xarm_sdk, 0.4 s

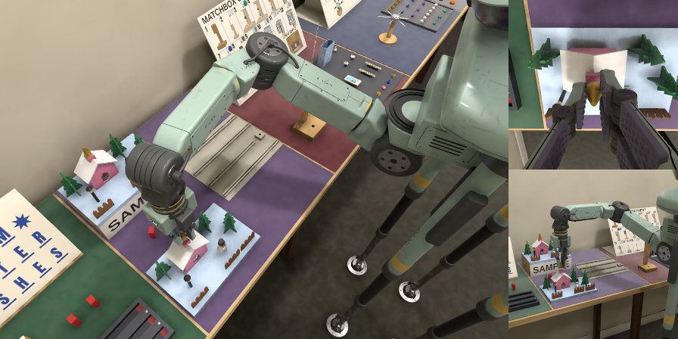R 583 376 139, 0 0 -100, -20 -98 0, 13. Base. Camera 305 590 827, 25 -52 -82, -90 -44 0
arm.set_servo_cartesian([583.2, 376.4, 139.0, -179.9, 0.1, -11.7])
arm.set_gripper_position(91)
base.move(0.0, 0.0, 0.0)

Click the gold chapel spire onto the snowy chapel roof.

arm.set_servo_cartesian([583.5, 376.2, 128.8, -179.9, 0.0, -11.7])
arm.set_gripper_position(2)
base.move(-0.1, -0.2, 0.0)
